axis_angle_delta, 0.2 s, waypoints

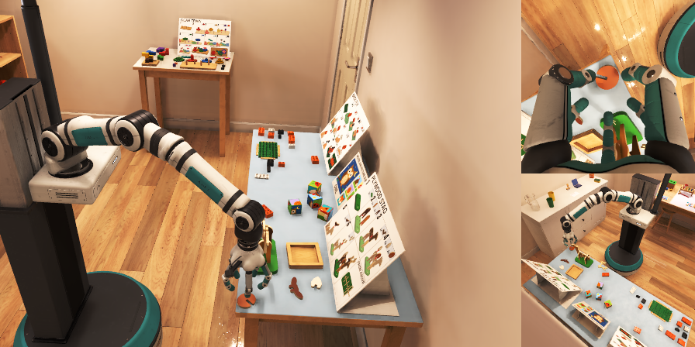R 690 -327 84, 0 0 -100, -15 99 0, 70, tips 0 -43 147, 43 -14 147, 24 33 146, -26 36 147, -41 -13 147. Base. Camera 710 -1265 1048, 0 85 -52, 100 3 5

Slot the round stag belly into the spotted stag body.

position: 0.5 0.0 -4.5; rotation: -0.87 -0.39 0.28 0.6; gripper: 7.0; thumb: 0.0 0.0 0.0; index: 0.0 0.0 0.0; middle: 0.0 0.0 0.0; ring: 0.0 0.0 0.0; little: 0.0 0.0 0.0
base: 0.1 0.0 0.0
